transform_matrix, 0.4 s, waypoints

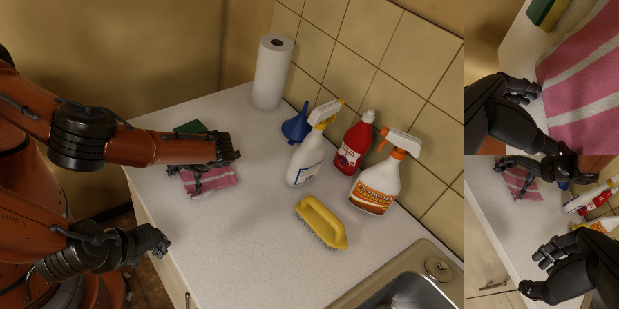R 449 -31 142, 0 0 -100, 47 88 0, 27, tips 13 19 105, 18 59 105, 3 59 105, -11 59 102. L 440 265 13, -4 -13 -99, 84 -54 4, 81, tips 12 9 104, 18 -88 104, 3 -88 106, -10 -88 102. Camera 631 -304 768, -9 68 -73, 97 22 8
right matrix: -0.883 0.470 0.002 0.449 0.470 0.883 0.003 -0.031 0.000 0.004 -1.000 0.142; gripper: 0.027; thumb: 0.013 0.019 0.105; index: 0.018 0.059 0.105; middle: 0.003 0.059 0.105; ring: -0.011 0.059 0.102
left matrix: 0.536 0.843 -0.037 0.440 0.834 -0.536 -0.134 0.265 -0.133 0.041 -0.990 0.013; gripper: 0.081; thumb: 0.012 0.009 0.104; index: 0.018 -0.088 0.104; middle: 0.003 -0.088 0.106; ring: -0.010 -0.088 0.102

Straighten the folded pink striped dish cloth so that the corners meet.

right matrix: -0.883 0.470 0.002 0.449 0.470 0.883 0.003 -0.030 0.000 0.003 -1.000 0.142; thumb: 0.012 0.019 0.104; index: 0.018 0.060 0.105
left matrix: 0.536 0.843 -0.036 0.439 0.832 -0.535 -0.146 0.264 -0.142 0.048 -0.989 0.012; thumb: 0.013 0.010 0.104; index: 0.019 -0.092 0.102; middle: 0.004 -0.090 0.105; ring: -0.010 -0.090 0.102
